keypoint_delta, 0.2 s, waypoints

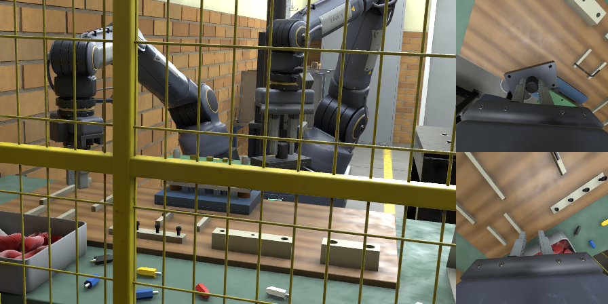R -267 271 1025, 0 100 0, 71 0 -70, 26. L 118 221 1149, 0 100 0, -97 0 -24, 25. Base. Camera 376, 1 20 98, 100 -4 0

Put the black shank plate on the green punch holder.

R500500500 L457473522521499512476500490 B500500500
